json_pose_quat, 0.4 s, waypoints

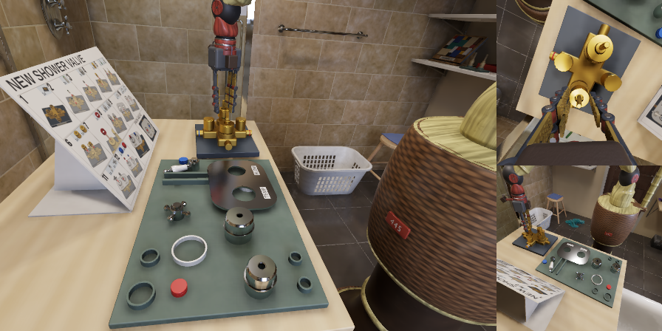R 512 -506 110, 0 0 -100, 91 41 0, 37. Camera 631 310 372, -23 -83 -51, -97 22 8
{"arm": {"position": [0.512, -0.506, 0.110], "rotation": [0.001, 0.544, 0.839, 0.001], "gripper": 0.037}}

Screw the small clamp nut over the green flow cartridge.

{"arm": {"position": [0.512, -0.505, 0.106], "gripper": 0.031}}
